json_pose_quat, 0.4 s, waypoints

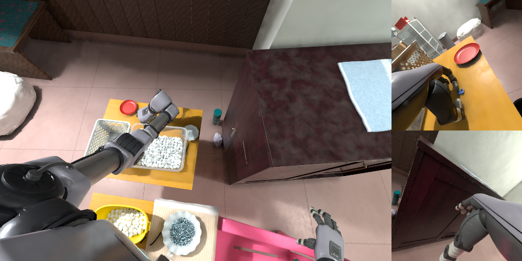R 373 -315 221, 23 7 -97, 97 9 24, 96, tips 15 -12 123, 26 105 124, 5 106 125, -16 106 122, -40 102 103. L 374 501 -1, 0 0 -100, 73 -69 0, 12, tips 16 -27 108, 23 -66 110, 5 -43 74, -11 -40 66, -27 -38 60. Base. Head 38 69. Camera 204 34 905, 28 22 -93, 62 -79 0
{"right": {"position": [0.373, -0.315, 0.221], "rotation": [0.064, 0.668, 0.735, 0.103], "gripper": 0.096, "thumb": [0.015, -0.012, 0.123], "index": [0.026, 0.105, 0.124], "middle": [0.005, 0.106, 0.125], "ring": [-0.016, 0.106, 0.122], "little": [-0.040, 0.102, 0.103]}, "left": {"position": [0.374, 0.501, -0.001], "rotation": [0.001, -0.918, -0.397, 0.002], "gripper": 0.012, "thumb": [0.016, -0.027, 0.108], "index": [0.023, -0.066, 0.110], "middle": [0.005, -0.043, 0.074], "ring": [-0.011, -0.040, 0.066], "little": [-0.027, -0.038, 0.060]}, "base": [0.000, 0.000, 0.000], "head": [0.666, 1.200]}

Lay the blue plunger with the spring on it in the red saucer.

{"left": {"position": [0.376, 0.498, -0.001], "rotation": [0.001, -0.920, -0.393, 0.002], "gripper": 0.013, "thumb": [0.016, -0.027, 0.109], "index": [0.022, -0.066, 0.110]}}
